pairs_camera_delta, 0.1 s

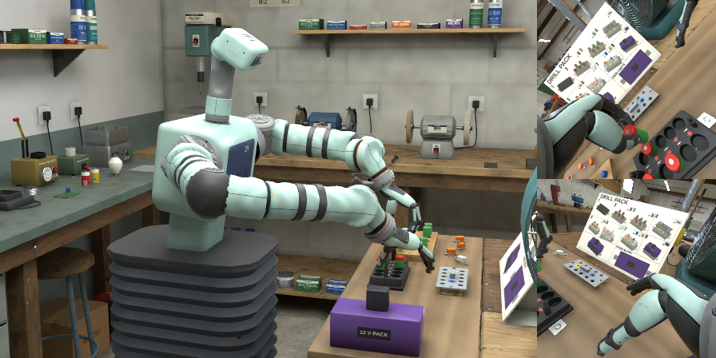R 283 179 1463, 7 76 65, 99 2 -14, 81, tips 13 -10 103, 18 89 104, 3 90 105. L 314 124 1653, 0 98 19, -95 -6 31, 14, tips 13 -26 104, 17 -51 105, 4 -53 105. Base. Camera 542, 0 -98 -18

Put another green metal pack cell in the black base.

L: position x=-13 y=+9 z=-24 rotation rx=-0.4 ry=+0.1 rz=-0.1 grip=-14 thumb thumb_x=+1 thumb_y=-17 thumb_z=-6 index index_x=+0 index_y=+10 index_z=-4 middle middle_x=+0 middle_y=+7 middle_z=-3 | base forward=+0 left=+0 turn_left=+0.0
